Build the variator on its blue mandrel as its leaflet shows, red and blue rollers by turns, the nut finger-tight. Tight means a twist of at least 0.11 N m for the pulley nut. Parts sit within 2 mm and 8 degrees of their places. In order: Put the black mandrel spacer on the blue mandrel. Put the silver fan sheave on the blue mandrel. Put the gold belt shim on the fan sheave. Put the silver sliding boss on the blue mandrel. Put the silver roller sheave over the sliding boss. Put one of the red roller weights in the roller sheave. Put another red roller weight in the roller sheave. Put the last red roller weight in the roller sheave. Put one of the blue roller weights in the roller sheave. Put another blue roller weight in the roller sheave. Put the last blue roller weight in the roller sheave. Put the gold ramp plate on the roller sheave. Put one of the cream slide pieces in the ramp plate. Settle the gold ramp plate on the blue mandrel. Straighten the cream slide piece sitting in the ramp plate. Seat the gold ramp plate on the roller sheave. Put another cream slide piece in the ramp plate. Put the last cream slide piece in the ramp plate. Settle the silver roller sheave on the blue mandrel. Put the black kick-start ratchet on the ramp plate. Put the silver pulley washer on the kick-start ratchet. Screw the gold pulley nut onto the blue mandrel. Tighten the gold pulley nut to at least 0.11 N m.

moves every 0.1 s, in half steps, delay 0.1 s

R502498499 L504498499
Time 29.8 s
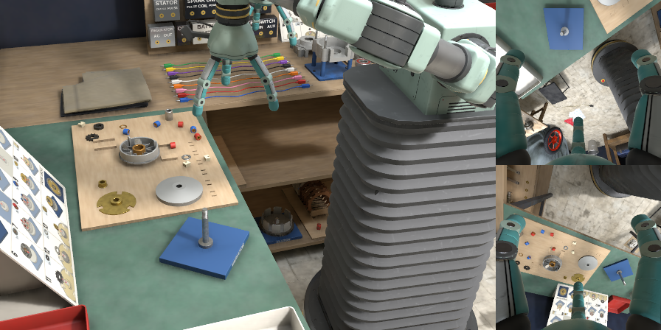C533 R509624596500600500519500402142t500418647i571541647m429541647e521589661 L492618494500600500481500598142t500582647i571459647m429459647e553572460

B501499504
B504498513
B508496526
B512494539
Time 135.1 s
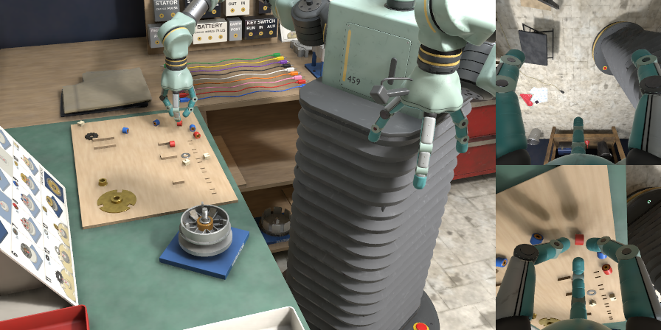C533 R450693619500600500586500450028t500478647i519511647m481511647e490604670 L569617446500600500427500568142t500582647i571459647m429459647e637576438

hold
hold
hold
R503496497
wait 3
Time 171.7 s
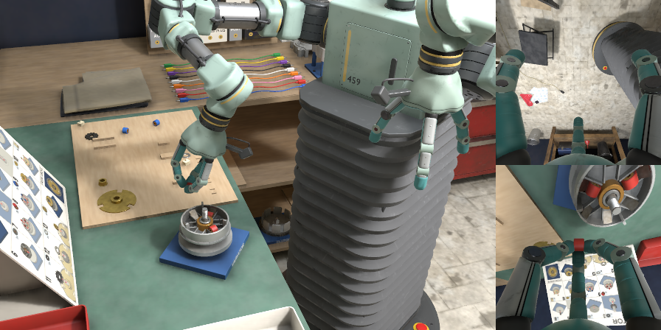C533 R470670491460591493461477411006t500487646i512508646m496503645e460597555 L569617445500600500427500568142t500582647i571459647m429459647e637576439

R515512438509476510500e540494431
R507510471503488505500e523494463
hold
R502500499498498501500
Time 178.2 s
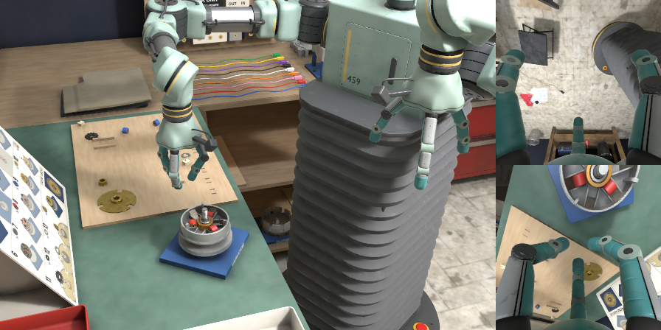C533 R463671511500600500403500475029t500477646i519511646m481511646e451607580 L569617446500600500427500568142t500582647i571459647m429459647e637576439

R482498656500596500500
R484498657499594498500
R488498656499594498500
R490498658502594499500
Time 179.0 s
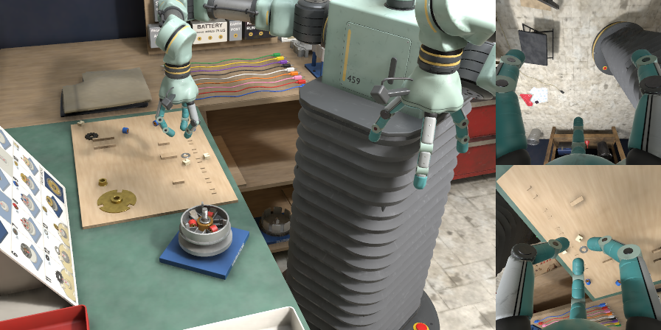C533 R459671564500600499434500575029t500477646i519511646m481511646e459612634 L569617446500600500427500568142t500582647i571459647m429459647e637576439

R507522658502594499500
R511540657500594500500
R513562656500594500500
R514576654500592500500e615500612 Le494500500
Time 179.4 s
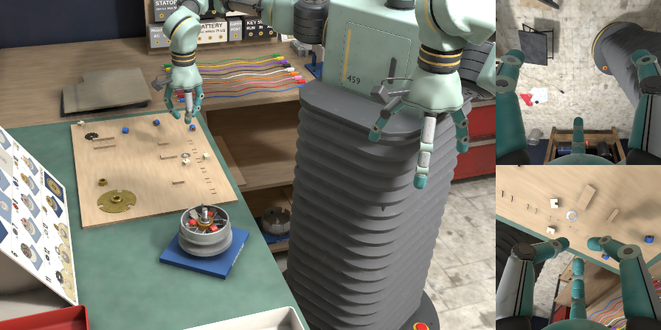C533 R460678590500600499484501599029t500477646i519511646m481511646e476612659 L569617446500600500427500568142t500582647i571459647m429459647e637576439

R514580639500584500500
R515574618500570500500
R511556582500548500500
R507536550502530499500
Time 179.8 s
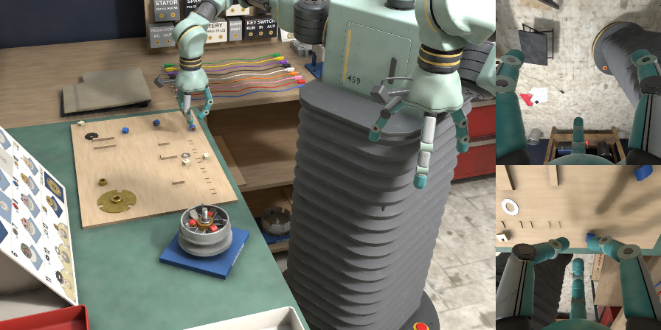C533 R462691611500600499527501596029t500477646i519511646m481511646e492612672 L569617446500600500427500568142t500582647i571459647m429459647e637576438

R504516522
hold
R502500501
hold
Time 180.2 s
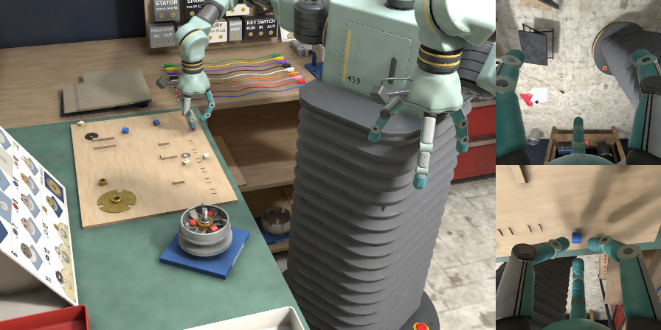C533 R462693614500600500533500594029t500477646i519511646m481511646e494612673 L569617446500600500427500568142t500582647i571459647m429459647e637576438

hold
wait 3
R503496497
hold
hold
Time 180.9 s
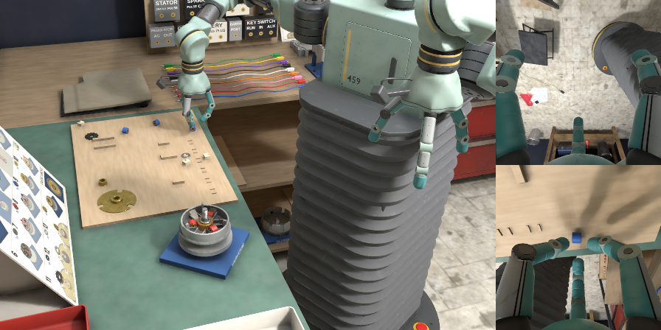C533 R463693614500600500533500594029t500477646i519511646m481511646e493612673 L569617446500600500427500568142t500582647i571459647m429459647e637576439

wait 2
R502502499499502502500
R502508499499504502500
R504518499
R504524499500504500500
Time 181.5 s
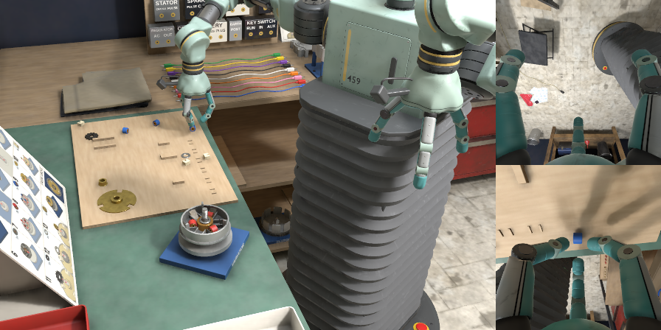C533 R463694613500600500534500594029t500477646i519511646m481511646e493612673 L569617446500600500427500568142t500582647i571459647m429459647e637576439

R502524499
R502518499
hold
R502502501
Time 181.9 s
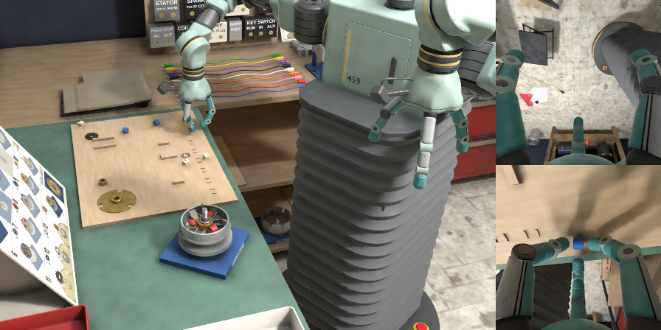C533 R463698613500600500535500594029t500477646i519511646m481511646e492613672 L569617446500600500427500568142t500582647i571459647m429459647e637576439

hold
hold
Rt500503500i497498500m503498500
Rt500504500i496498500m504498500
Ri496498500
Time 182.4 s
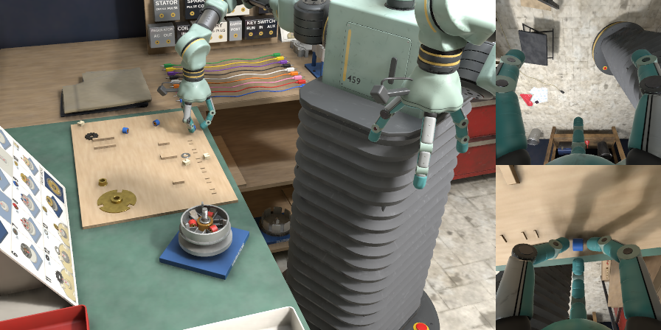C533 R463698613500600500535500594025t500479646i518510646m482510646e492613672 L569617446500600500427500568142t500582647i571459647m429459647e637576439

Rt500504500i496498500m504498500
Rt500504500i496498500m504498500
Ri496498500m504498500
Rt500504500i496497500m504498500
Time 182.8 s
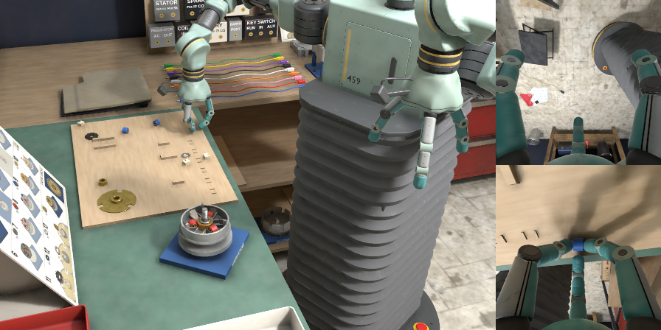C533 R463698613500600500535500594016t500484646i514508647m487508646e492613672 L569617446500600500427500568142t500582647i571459647m429459647e637576439

Rt500499500i500499500m504498500
Ri501500500m504498500
Rm504497500
Rm504497500
